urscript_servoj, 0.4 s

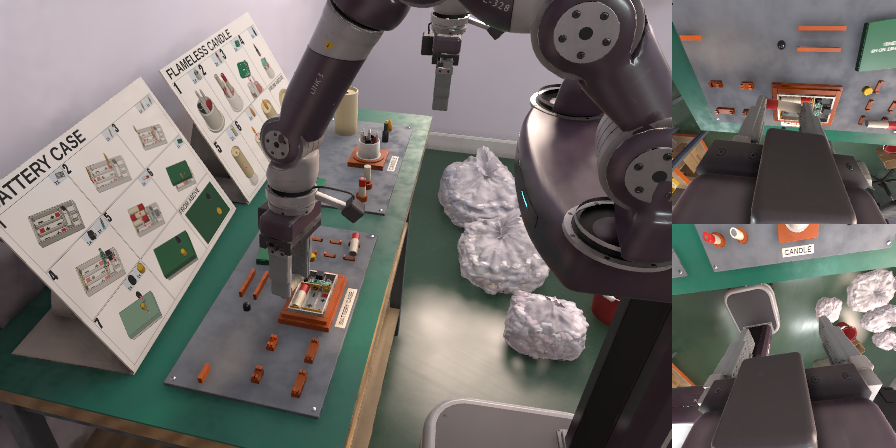R joints 29 -5 27 127 0 30 -29, 276 -308 999, 0 0 -100, 0 -100 0, 94. L joints -9 38 22 93 -12 27 5, 471 148 877, 3 9 -100, -25 -96 -9, 48. Torso joints 725. Camera 295 755 1418, 14 -80 -58, -98 -18 0
servoj([0.5063, -0.0808, 0.4772, 2.2222, -0.0006, 0.5246, -0.5057]) # right
rq_move(0) # right
servoj([-0.1488, 0.6612, 0.3800, 1.6197, -0.2045, 0.4746, 0.0810]) # left
rq_move(124) # left
set_torso([0.725])

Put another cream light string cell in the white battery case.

servoj([0.5059, -0.0800, 0.4773, 2.2215, 0.0007, 0.5242, -0.5065]) # right
servoj([-0.2040, 0.6400, 0.4281, 1.6573, -0.2473, 0.4439, 0.3594]) # left
rq_move(151) # left
